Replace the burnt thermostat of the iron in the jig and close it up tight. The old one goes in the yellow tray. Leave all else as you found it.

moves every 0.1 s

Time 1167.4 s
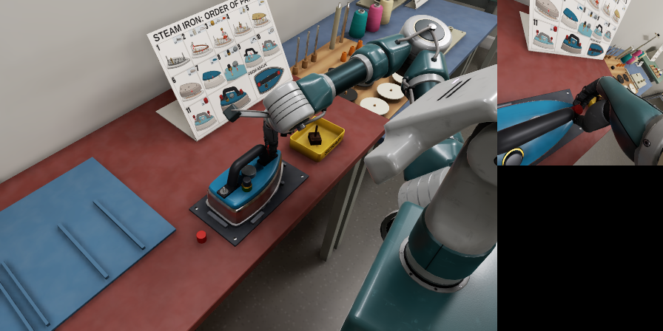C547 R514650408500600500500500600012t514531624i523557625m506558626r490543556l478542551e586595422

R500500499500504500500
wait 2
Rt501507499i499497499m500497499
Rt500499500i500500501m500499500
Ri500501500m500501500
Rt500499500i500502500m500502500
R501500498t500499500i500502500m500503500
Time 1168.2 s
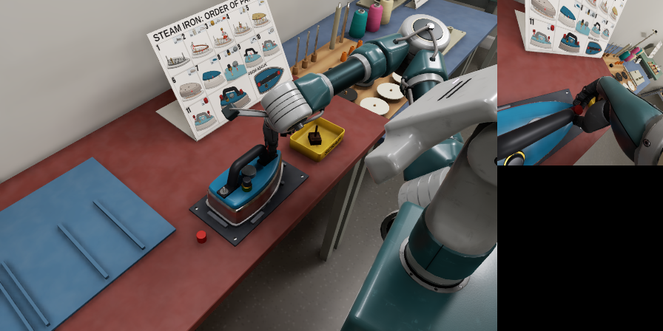C547 R514650408500600500502500600016t514528624i524559626m506559626r490543556l478542551e585595422

Rt500498500i500503500m500503500
Rt501495500i500509500m500509500r500498503l501498502
Rt501496500i500509499r500497504l500499503
Rt501499500i500505500m500505500r500498506l500498506
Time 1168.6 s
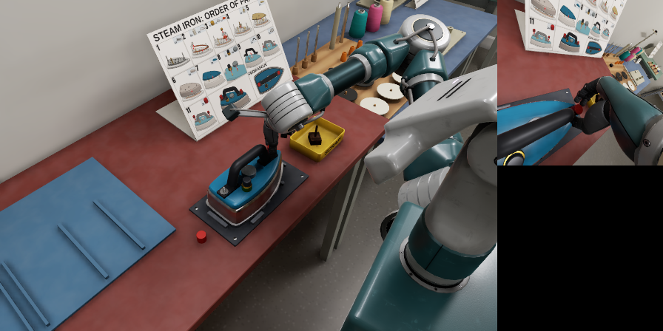C547 R514650408500600500502500600029t515524624i524568625m506568626r490540559l478541553e585595422

Ri500501500r500500504l500499504
R500499499500496500500r500500503
R500499499500488500500t500501500r500500502l500500502
R500500498500483501500r500500502
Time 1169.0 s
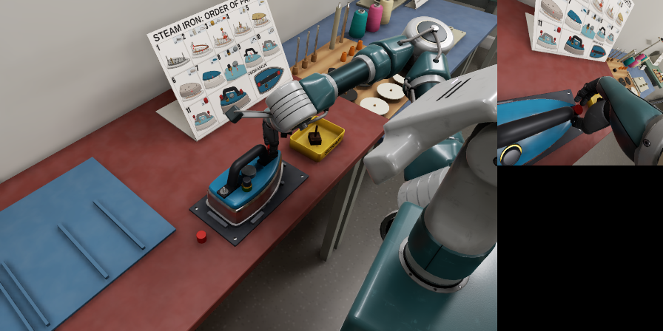C547 R514650408501600500490500600028t515525624i524568625m506568626r490540564l478539558e588596422

R500500498500481501500r500500502e523509498
R500499499500481500500r500500502l501500502
R500499499500481500500
R500500499500481501500
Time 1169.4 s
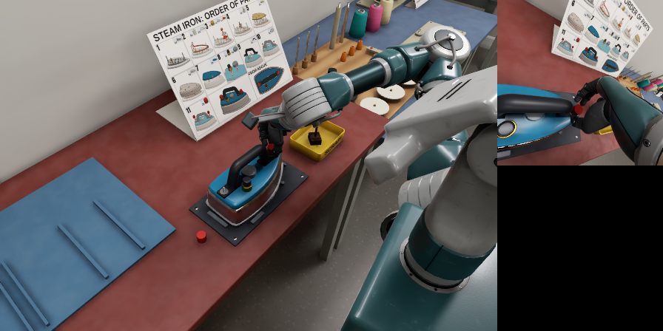C547 R514650408500600500462500593028t515526624i524568625m506568626r490540566l479539560e597600422

R500500498500481501500
R500499498500481500500
R500499498500481500500
R500499499500481500500
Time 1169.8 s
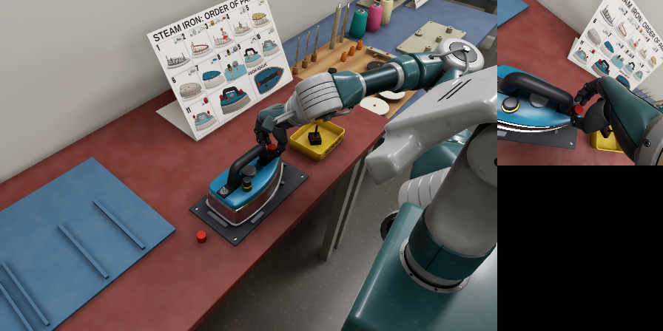C547 R514650408500600500437500578028t515526624i524568625m506568626r490540566l479539560e605606420

R500499499500481500500
R500499499500481501500
R500500498500481501500
R500500498500481500500
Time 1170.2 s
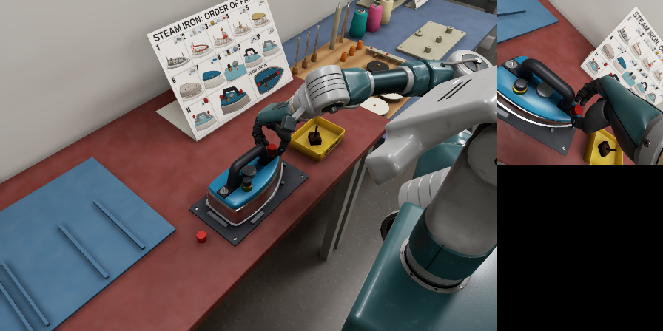C547 R514650408500600500418500557028t515526624i524568625m506568626r490540566l479539560e612611418

R500499499500481500500
R500499499500485501500
hold
hold
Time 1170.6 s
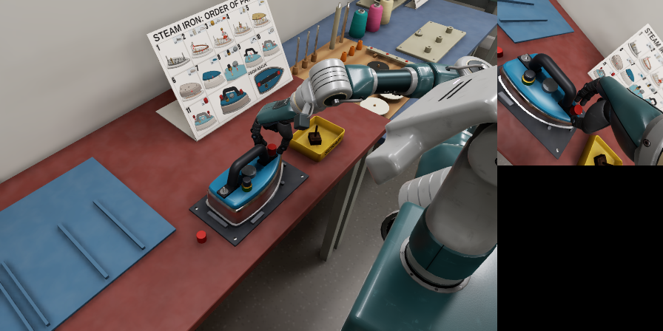C547 R513650408499600500409500542028t515526624i524568625m506568626r490540566l479539560e616614416

hold
Rt500505500i500495500m500494499
hold
Ri500495500m500494500
Rt500499500i500495500m500495500
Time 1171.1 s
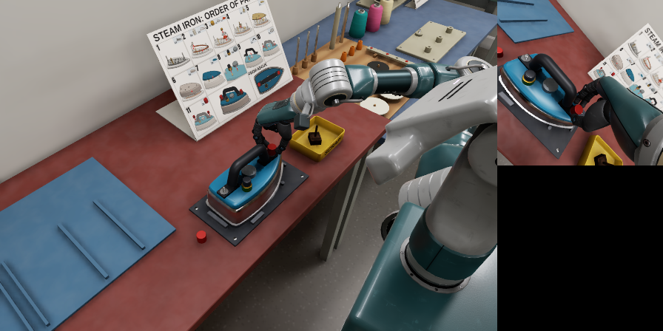C547 R514650408500600500409500542019t515529625i524563626m506562625r490540566l479539560e616614416

Ri500495500m500495500
Ri500494500m500495500
Ri500494500m500500499
Ri500494500m500501500
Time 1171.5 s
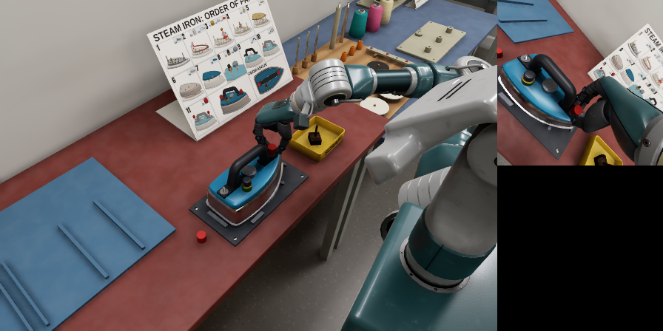C547 R513650408499600500409500542016t515527625i524557626m506559625r490540566l479539560e616614416

R501500498500504500500t500506499i499498499m500497499l500500499
R501500498500512499500t501511498i499496498m500494499r500500497l500500497
R500500499500517499500t501512497i498495497m500493498
R500499499501519500500t501508498r500500497l501500497
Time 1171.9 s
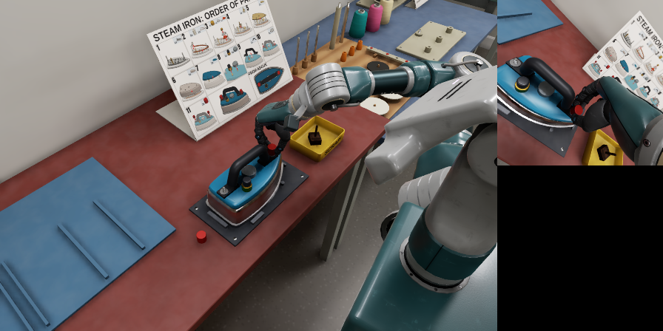C547 R513650408500600500419500558013t514529624i524557625m507558626r490540563l479540557e613612418

R501499499501519500500i499496498m499494497r500500497e489488504
R501499499500519500500r500500497l501500498
R500499499500519500500r500500497l500500498
R500499499500519500500
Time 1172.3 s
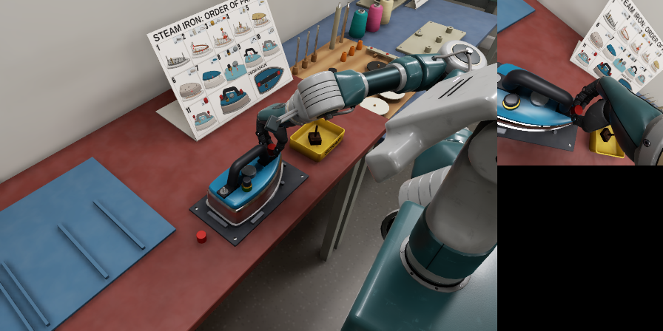C547 R513650408500600500439500579013t515529624i524557625m506558625r490540560l479540554e607607420

R501499499500519500500t501509498m500495498r500501497l500500498
R501499498500519500500
R500500498500519499500e480485503
R500500498500519499500r499501498l500501499
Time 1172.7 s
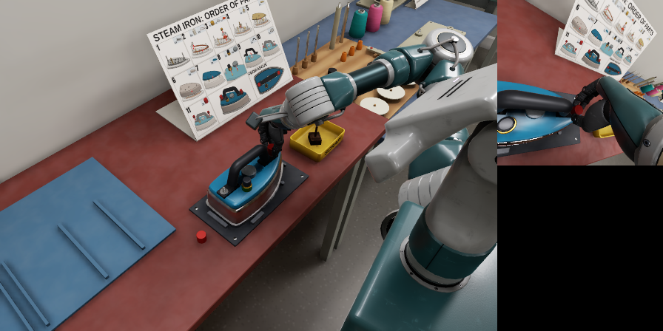C547 R514650408500600500464500593013t514529624i524557625m506558626r490541558l479540553e599602422

R501499498501519500500
R501500499500519500500
R501500499500519499500t502508498r500502499l500501499
R501500498500519499500
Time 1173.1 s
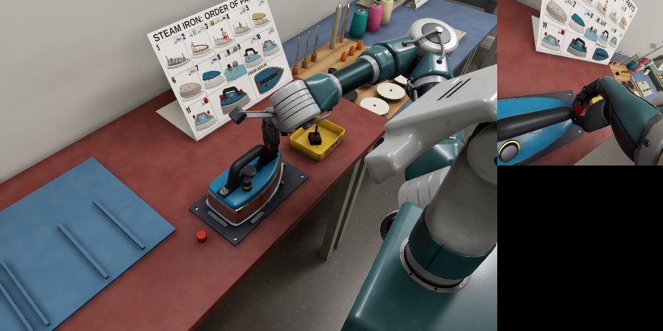C547 R514650408500600500492500600013t515529624i524557625m506558626r490543556l478541551e590597422

R500500498500515500500
hold
Rt502509497m500494497
Rt502511497i499494498m500493497
Rt502508498i499496499m500494498
Rt501504499i499498499m500497499
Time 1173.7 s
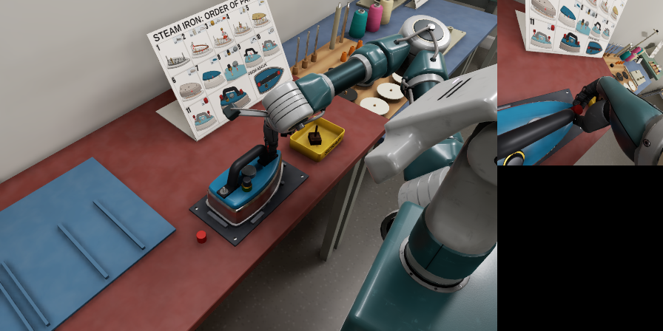C547 R514650408500600500501500600014t515529624i524557625m507559626r490543556l478542551e586595422

Rt499500500i499500500m499500500
Rt500499500i500501500m500501500
Rt500498500i500502500m500501500
Rt501498500i500502500m500502500
Rt500497500i500503500m500503500
Rt500495500i500508500m500509499r500498504l500500502
Rm500507499r500499503l500499503
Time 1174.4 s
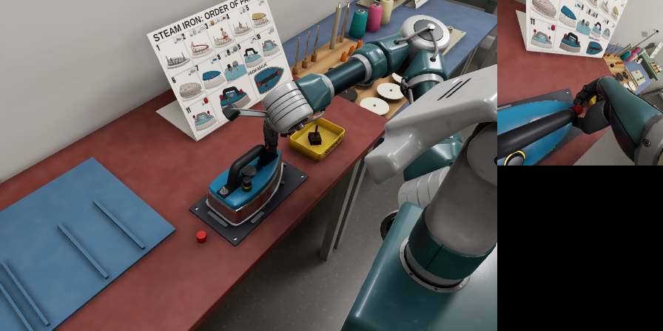C547 R514650408500600500501500600023t514525624i524562625m506564625r490543557l478542552e585595422

Rm500504500r500498507l501497504
Rt501499500i500502500r500500504l501498505
R500499499500496500500r500500504l500500503
R500499499500488500500r500500502l500500503e514503499
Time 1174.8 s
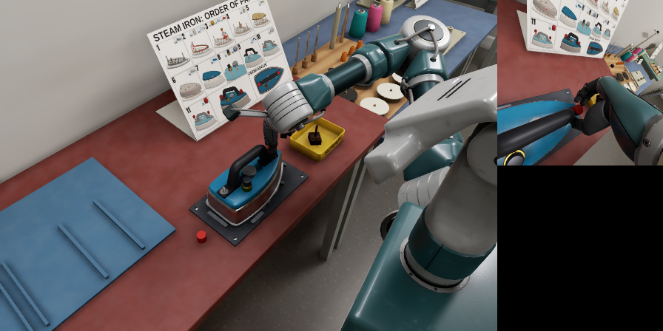C547 R514650408500600500499500600030t515523624i524568625m506568625r490541563l479539557e586596422

R500499499501483500500r500500502
R501499498501481500500t500501500
R500500498500481500500t500502500r500499501l500500501
R500499499500481500500t500503500r500499501
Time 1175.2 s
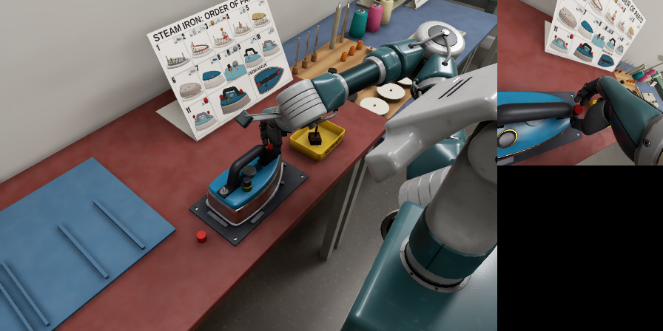C547 R514650408500600500472500596029t515523624i524568625m506568625r490541565l479539559e594599422

R500499499500481500500
R500499498500481501500
R500500498500481501500
R500499499500481500500
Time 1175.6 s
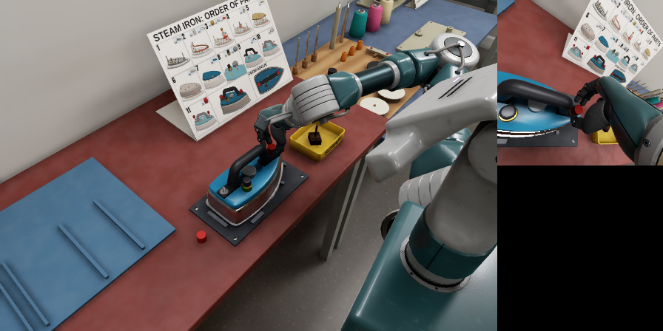C547 R514650408500600500446500584027t515526624i524568625m506568625r490540566l478539559e603605421

R500499499500481500500
R500500498500482500500
R501500498500482500500
R500499498500481501500
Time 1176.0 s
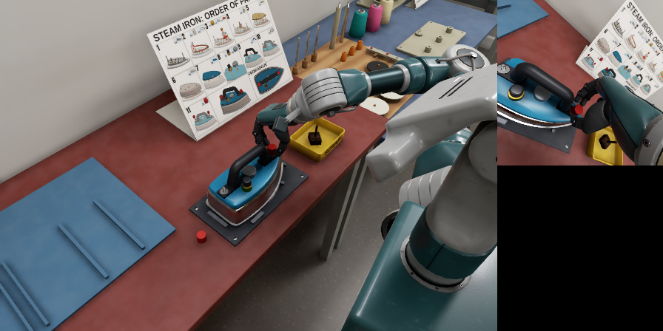C547 R514650408501600500425500566027t515526624i524568625m506568625r490540566l478539559e610610419

R500499499500481501500
R500500499500481500500
R500500498500485500500
hold
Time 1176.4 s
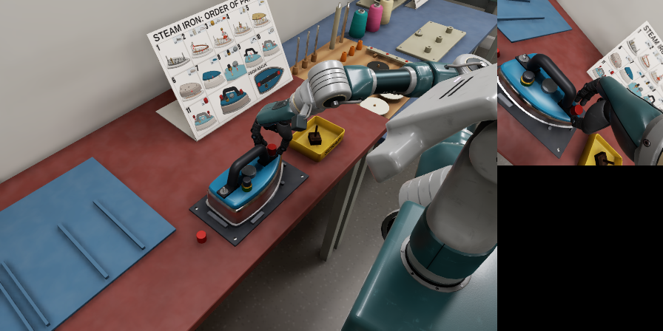C547 R513650408500600500410500543027t515526624i524568625m506568625r490540566l478539559e615613417

hold
hold
Rt500503500i500495500m500495500
hold
Rt500503501i500495500m500494500
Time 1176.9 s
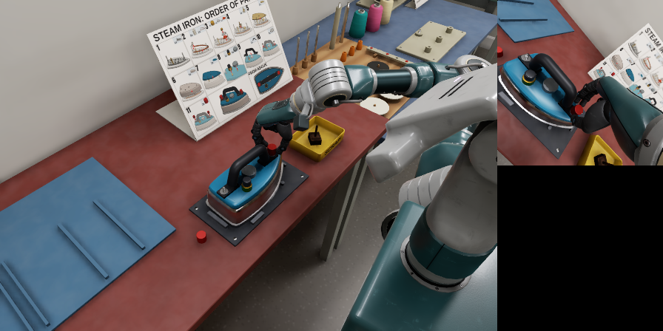C547 R513650408500600500410500543022t515528624i524564625m506564626r490540566l478539559e616614417

Rt500503500i500495500m500494500
Rt500501500i500495500m500494500
Rt500499500i500495500m500494500
Rm500499499
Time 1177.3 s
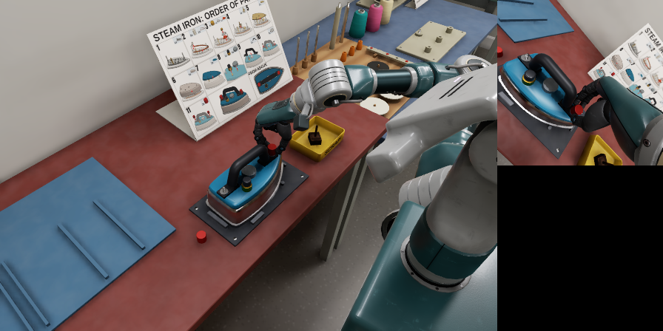C547 R513650408500600500410500543016t515528625i524559626m506559626r490540566l478539559e616614417

Rt500507498i499498499m500498498
Rt501513497i499497498m500496497r500500498l501501498
Rt501515496i499495498m499494497r500500497
R500499499500504500500i499494498r500500497l501500497
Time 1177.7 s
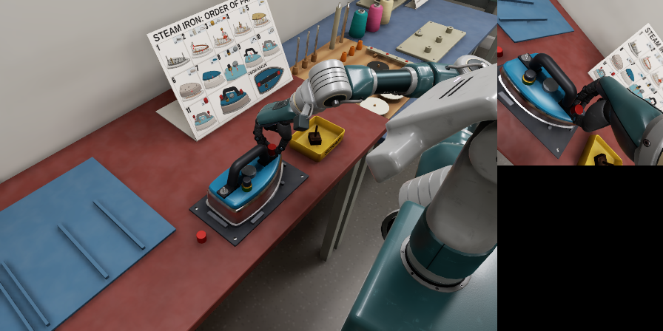C547 R514650408500600500410500543013t515530624i524559625m506558625r490540563l479540557e616614417

R500500499500512500500m499493498r500500497l500500498
R500500499500517500500r500500497l500500498
R500500499500519500500r500500497l500500498
R500500499500519500500
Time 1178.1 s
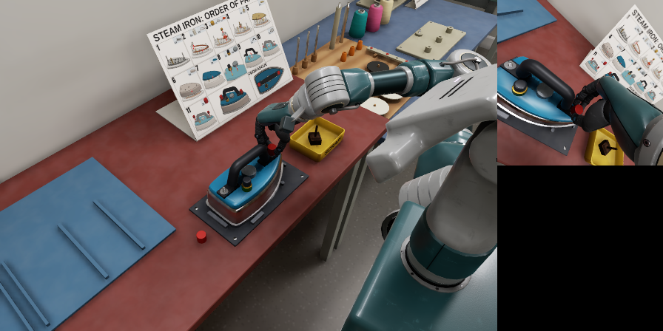C547 R513650408500600500423500564013t515530624i524558625m506558625r490540560l479540555e612611418

R500500499501519500500r500501497l500501498e486487504
R500500499501519499500
R500499499500519499500r500501498l500501498
R500500499500519500500
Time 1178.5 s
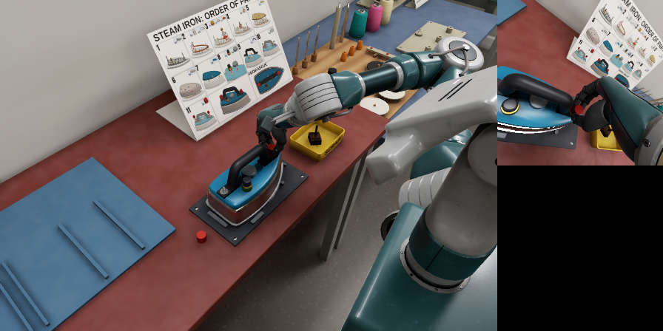C547 R514650408500600500445500583013t515530624i524558625m506557625r490541557l479541552e605605420

R500500499500519500500r499501498l500501498
R500500499500519500500
R500500499500519500500
R500499499500519499500
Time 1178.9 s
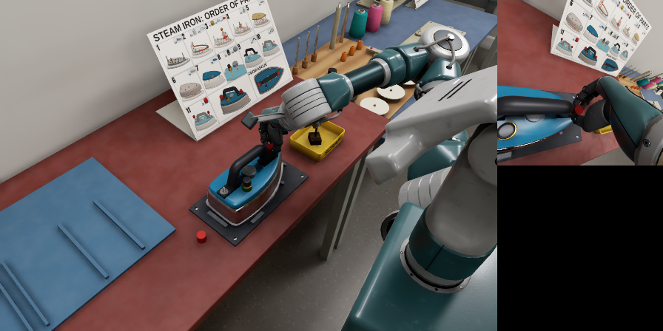C547 R514650408500600500471500596013t515530624i524558625m506557625r490542556l478542551e596600422

R500499499500519499500e481487501
R500500499500519500500
R501500499500519500500
R501500499500515500500
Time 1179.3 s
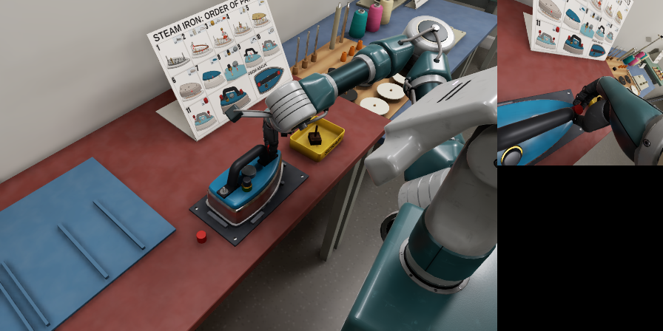C547 R514650408500600500498500600013t515530624i524558625m506557626r490542556l478542551e587596422

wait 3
Rt501507499i499497499m500497499
Rt499500500i500499500m500500501
Rt500499500i500501500m500501500
Rt500499500i500502500m500502500
Rt500499500i500503500m500503500
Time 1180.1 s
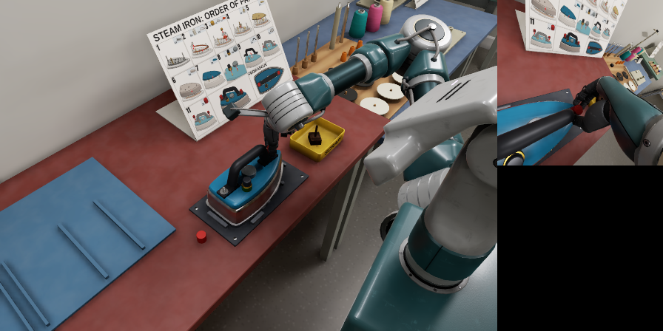C547 R514650408500600500502500600016t515528625i524560625m506559626r490542556l478542551e586595422

Rt500498500i500503500m500503500
Rt500494500i500507500m500508500r500500503l500499503
Rt500496500r500499504
Rr500498507l501498506
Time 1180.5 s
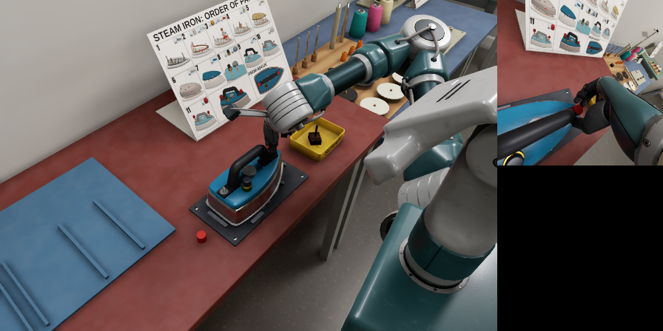C547 R514650408500600500502500600028t514523625i524566625m506566626r490541558l478541553e586595422

Rm501502499r500499505l500499503
R500499499501496500500r500500504l500500503
R499499499501488500500r500500502l500500502
R500499498500483500500t501501500r500500502
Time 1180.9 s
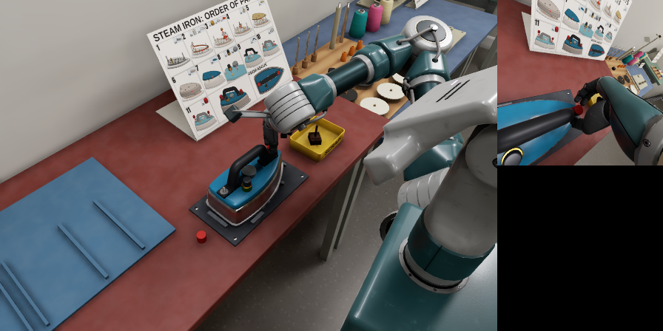C547 R514650408500600500493500600030t514523625i524567625m507568625r490540564l478540558e588596422

R500499498500481500500t501502500r500500502
R500499499500481500500t500503500l501500501
R500499499500481500500t500502500
R500499498500481500500
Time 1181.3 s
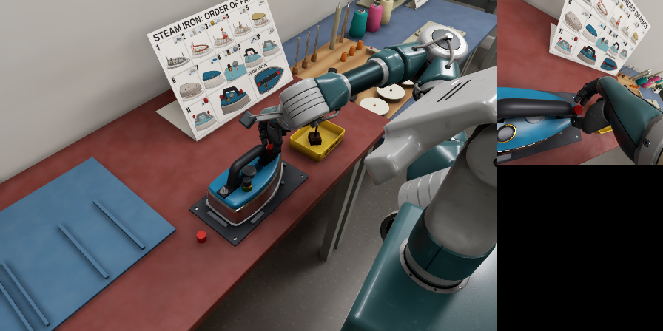C547 R514650408501600500465500594027t515526625i524567625m507568625r490540566l479540559e596601422

R500499498500481500500l500499501
R500499499500481501500
R500500499500481501500
R501500498500481500500
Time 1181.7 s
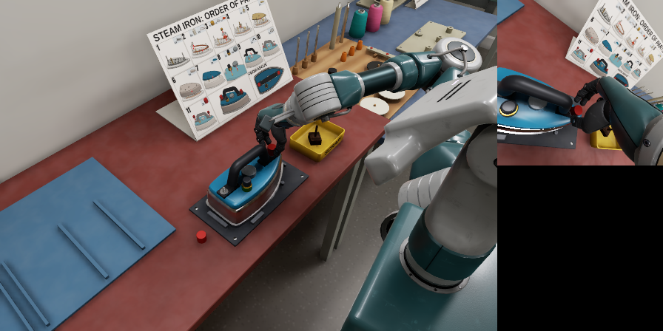C547 R513650408500600500440500580027t515526625i524567625m507568625r490540566l479539560e605607420

R501500498500481500500
R500500499500481500500
R500499499500481500500
R500499498500481501500
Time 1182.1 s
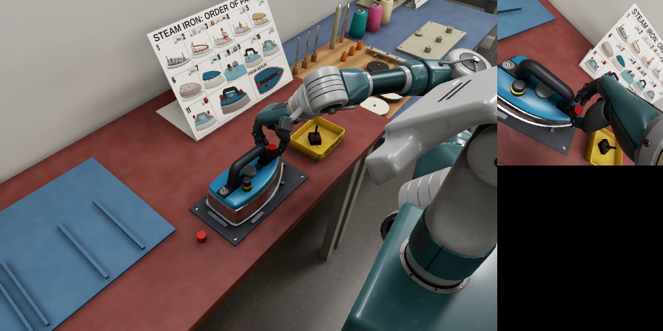C547 R513650408501600500420500560027t515526625i524567625m507568625r490540566l479539560e612612418

R500500498500482501500
R500500498500486500500
R500499499500493500500
hold
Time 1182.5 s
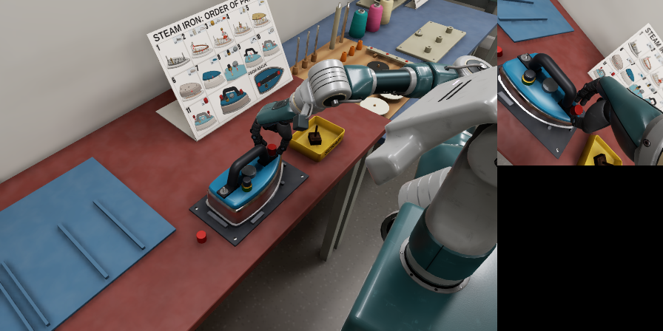C547 R513650408500600500409500542027t515526625i524567625m507568625r490540566l479539560e615614417

hold
hold
Rt500506500i500495500m500496500
hold
Rt500505500i500495500m500496500
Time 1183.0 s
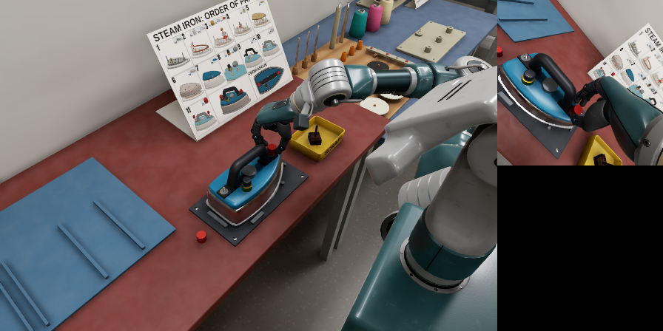C547 R513650408500600500409500542021t515529625i524564625m507565625r490540566l479539560e616614417

Rt500500499i500495500m500496500
Ri500495500m500496500
Ri500495500m500495501
Ri500494500m500495500
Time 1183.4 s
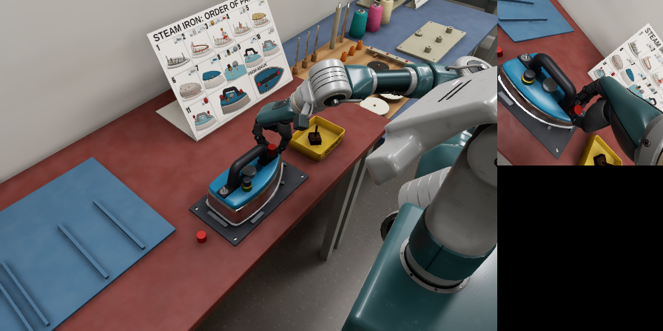C547 R513650408500600500409500542016t515528624i524559626m507560625r490540566l479539560e616614417

Ri500499500m500495500
R501500498500504500500t500502500i499498499m500498499
R501500498500512500500t501508499i499496498m499497498r500500499l500500499
R501499498500517500500t501512497i499493497m499495497r500500497l501500497e492490502
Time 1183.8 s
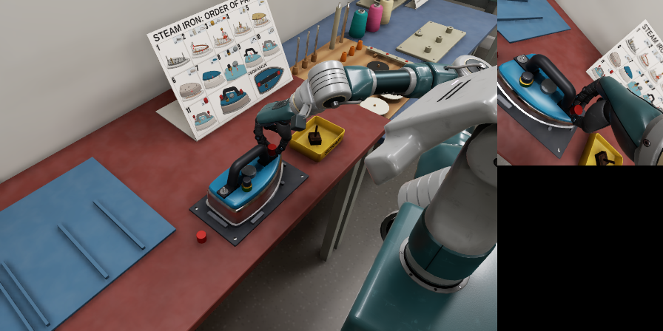C547 R513650408500600500413500550014t515529624i524557626m506558626r490540566l479539560e614614417

R500499499500519500500t502513497i498492497m499493497
R500499499501519500500t502509498i498493498m500495498r500500497l501501497
R500498499501519500500r500500497l501500497
R500499499500519500500t502507498i499495498m500497498l500500498
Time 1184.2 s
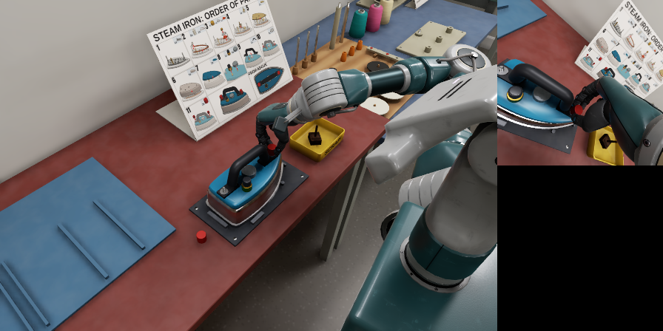C547 R513650408500600500431500572012t514530624i524557626m506557625r490540562l479539556e609608419

R500499499500519499500t502508498r500500497l500500498
R501499499500519499500m500497499l500500498
R501499499500519500500r500501497l500501498
R500499499500519500500
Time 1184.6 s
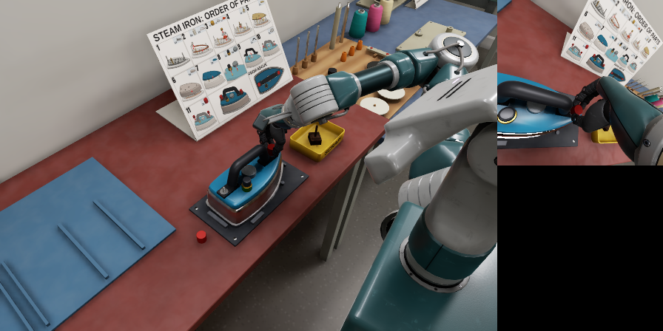C547 R514650408500600500454500589013t515530624i524557625m506558625r490540559l479540553e601603421

R500499499500519500500
R501499499500519500500r500501498l500501499e480486500
R501499498500519499500
R501499498500519499500
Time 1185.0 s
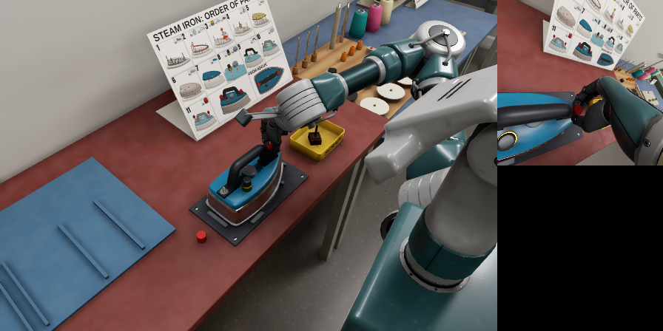C547 R514650408500600500481500598013t515530624i524557625m506557625r490542557l478541552e592597422

R500500499500519500500r500501499l500501499
R500500498501515500500
R500499498
hold
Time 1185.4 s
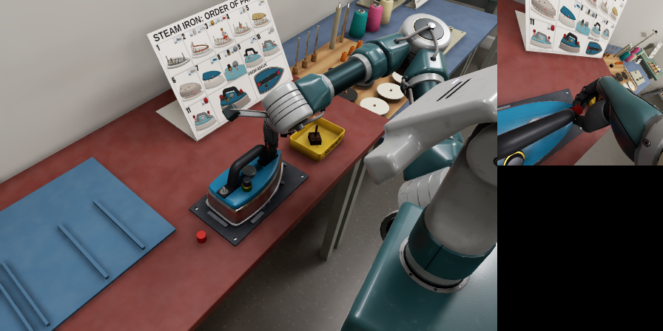C547 R514650408500600500502500600013t514530624i524557625m506558625r490542556l478542551e585594422

hold
Rt501504499i499497499m500498499
Rt499500500i500499500m500500501
Rt500499500i500501500m500501500
Rt500498500i500502500m500502500
Ri500502500m500503500
Rt500497500i500503500m500503500
Rt501496500i500509500m500508500r500500503l500499503
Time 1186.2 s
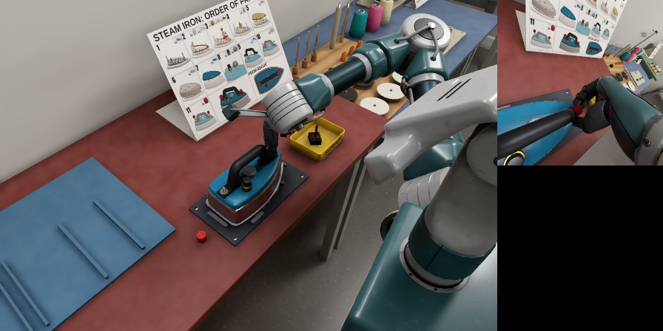C547 R514650408500600500501500600020t514526624i524561625m506562626r490542556l478542551e585594422

Rt501498500r500499504
Rt501500500r500498507l501498506
Rl500499503
R500500499500496500500r500500504l500500503
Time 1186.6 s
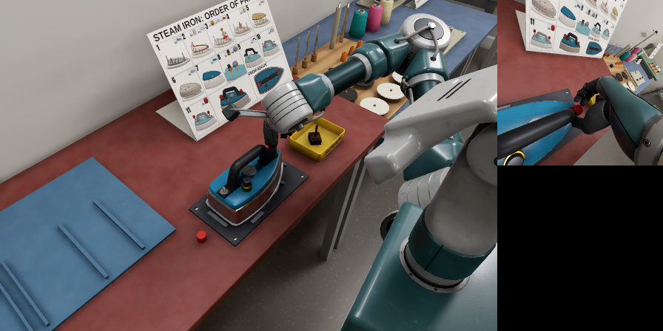C547 R514650408500600500501500600028t515525624i524568626m506568626r490540563l478540556e585594422

R500500499500488500500r500500502l500500502
R500499498500483500500r500500502l501499503
R501499498500482500500
R501499499500481500500r500500501
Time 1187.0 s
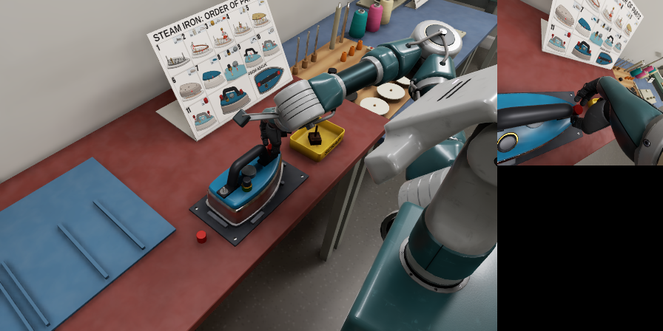C547 R514650408501600500476500597028t515525624i524568626m506568626r490540565l479539559e592598422

R500499499500481500500
R500500499500481501500
R500500498500481501500
R500500498500481500500
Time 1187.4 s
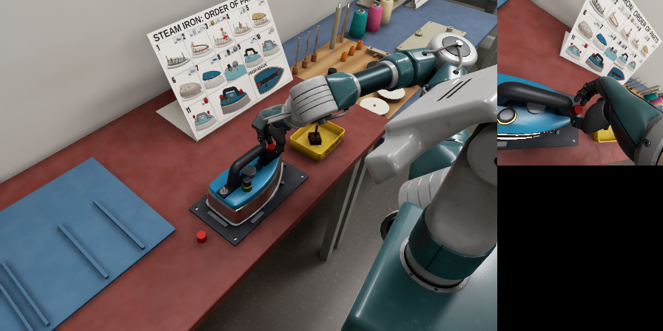C547 R514650408500600500449500586028t515525624i524568626m506568626r490540566l479539559e601603421

R499499498500481500500
R500499499500481500500
R500500499500481501500
R500500499500481501500
